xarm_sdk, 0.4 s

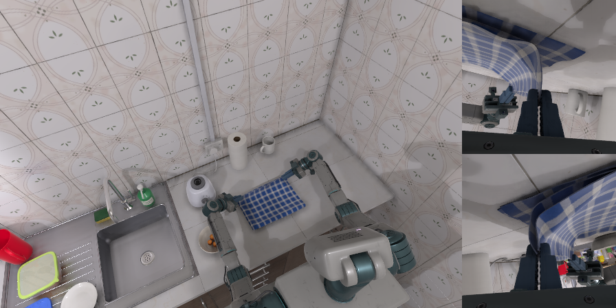R 703 -271 920, 14 82 -56, -95 26 15, 3. L 692 18 927, 20 -86 -47, 95 29 -14, 3. Camera -10 277 2236, 60 -20 -77, -41 -91 -8
right.set_servo_cartesian([702.5, -271.0, 920.1, 165.4, 54.5, -117.5])
right.set_gripper_position(21)
left.set_servo_cartesian([691.7, 17.7, 927.5, -163.1, 60.8, 122.2])
left.set_gripper_position(20)

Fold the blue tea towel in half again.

right.set_servo_cartesian([709.3, -272.1, 908.7, 164.3, 54.4, -118.8])
right.set_gripper_position(0)
left.set_servo_cartesian([703.8, 17.6, 913.2, -162.3, 59.6, 123.9])
left.set_gripper_position(0)
